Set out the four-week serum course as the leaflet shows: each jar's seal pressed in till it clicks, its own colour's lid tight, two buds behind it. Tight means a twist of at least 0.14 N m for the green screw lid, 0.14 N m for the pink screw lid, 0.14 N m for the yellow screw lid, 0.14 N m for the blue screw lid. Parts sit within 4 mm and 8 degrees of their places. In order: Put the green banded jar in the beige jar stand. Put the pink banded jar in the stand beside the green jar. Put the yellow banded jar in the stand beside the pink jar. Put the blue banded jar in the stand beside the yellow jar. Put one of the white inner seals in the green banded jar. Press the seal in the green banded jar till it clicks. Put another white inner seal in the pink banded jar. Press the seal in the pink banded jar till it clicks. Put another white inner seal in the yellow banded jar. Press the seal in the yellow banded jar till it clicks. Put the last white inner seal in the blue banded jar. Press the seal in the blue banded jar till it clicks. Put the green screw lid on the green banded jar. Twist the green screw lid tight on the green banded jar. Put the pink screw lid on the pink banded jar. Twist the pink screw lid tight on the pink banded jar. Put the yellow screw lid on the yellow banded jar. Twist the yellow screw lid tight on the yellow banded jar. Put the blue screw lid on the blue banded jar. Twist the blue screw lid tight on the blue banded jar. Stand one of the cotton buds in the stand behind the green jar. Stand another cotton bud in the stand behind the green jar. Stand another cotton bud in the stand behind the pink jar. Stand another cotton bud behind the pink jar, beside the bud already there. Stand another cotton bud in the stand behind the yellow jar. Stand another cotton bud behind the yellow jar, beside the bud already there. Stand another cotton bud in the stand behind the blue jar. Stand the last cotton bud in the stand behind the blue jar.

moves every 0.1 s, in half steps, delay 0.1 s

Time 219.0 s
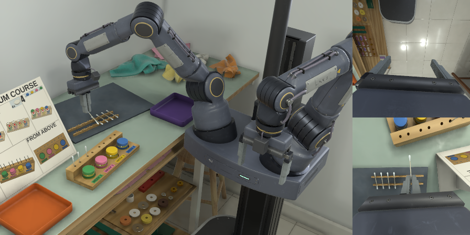C531 R431715611509599487437495422004e486618594 L567678482500600500579500438110e631602523

R513486453520496527500
R513486453520496529500
R513488453522494529500e570484444
R511488451522494529500e567498430
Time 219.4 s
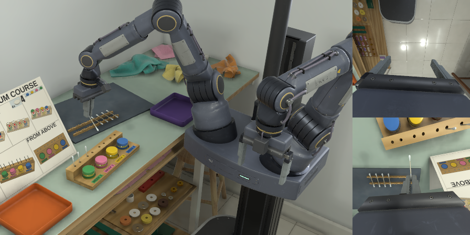C531 R434713599485599505442495419004e505609584 L567678482500600500579500438110e631602523

R509488450522496529500
R511486451520496529500
R511484451520494529500
R513482449522494529500
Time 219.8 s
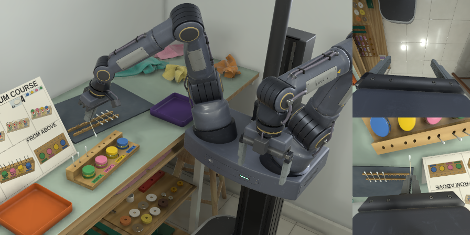C531 R435710590466592518445496417004e516610572 L567678482500600500579500438110e631602523

R513482449522496529500
R513480447520496529500
R513482449520494529500
R513486451520494529500
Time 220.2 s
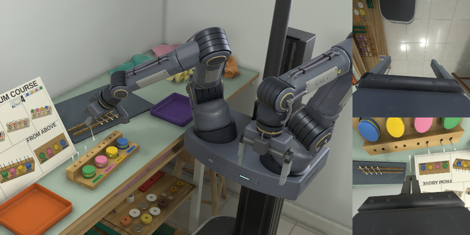C531 R438706578446579530449498414004e535620553 L567678482500600500579500438110e631602523

R511498461518496525500
R508516472513498517500
R503524484505498508500
R500520496
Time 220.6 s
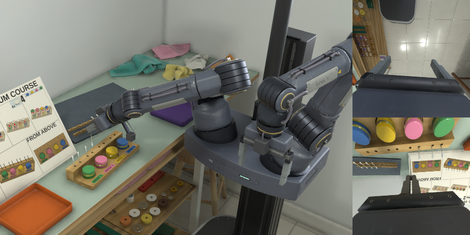C531 R440707570434565537451500413004e550637540 L567678482500600500579500438110e631602523

R500512500
R500504502
hold
hold
hold
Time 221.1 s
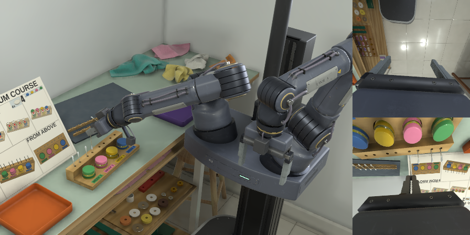C531 R440710569433565537452500412004e550640538 L567678482500600500579500438110e631602523

R500500502
R498500504
hold
R500500502
hold
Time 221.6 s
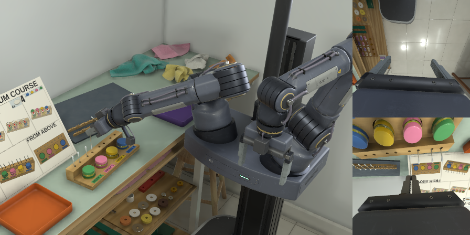C531 R439710569433565537452500412004e549639538 L567678482500600500579500438110e631602523

hold
R502506502
R502510502
R500512502
R500510500
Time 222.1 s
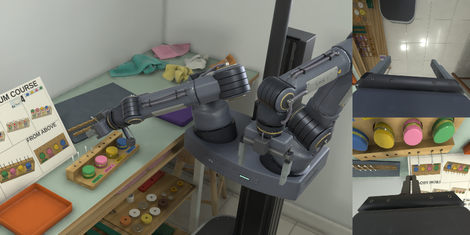C531 R440711569433565537452500412004e549640538 L567678482500600500579500438110e631602523

R500508500
R500508502
R500508504
R500506504
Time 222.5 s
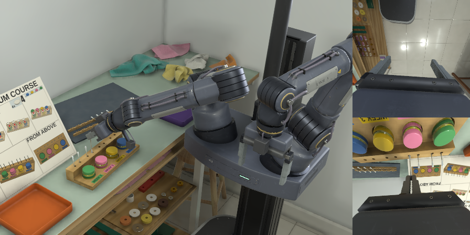C531 R439714569433565537452500412004e548641537 L567678482500600500579500438110e631602523

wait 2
R500500502
hold
R500502502
R502512502
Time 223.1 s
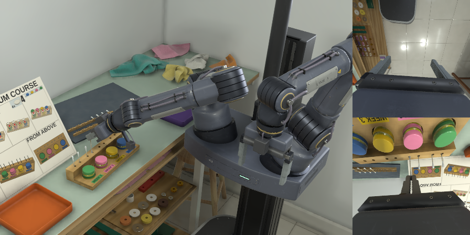C531 R439714569433565537452500412004e548642537 L567678482500600500579500438110e631602523

R502522502
R500526502500500498500
R498526502
R498518502
